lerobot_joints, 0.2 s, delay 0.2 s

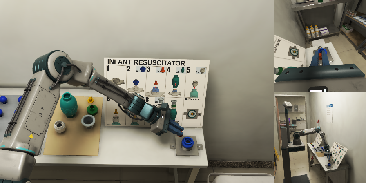R joints 9 73 -42 93 119 -18 141, 439 -512 97, -18 -82 -55, -98 22 -1, 11. Torso joints 611. Camera -250 -291 1188, 63 -4 -77, -2 -100 4
{"j1.pos": 8.7, "j2.pos": 73.4, "j3.pos": -42.4, "j4.pos": 93.3, "j5.pos": 119.3, "j6.pos": -18.2, "j7.pos": 141.4, "grip.pos": 10, "t1.pos": 611.4}

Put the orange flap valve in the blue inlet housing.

{"j1.pos": 10.8, "j2.pos": 70.8, "j3.pos": -42.3, "j4.pos": 93.1, "j5.pos": 118.6, "j6.pos": -18.2, "j7.pos": 138.7, "grip.pos": 0, "t1.pos": 611.4}
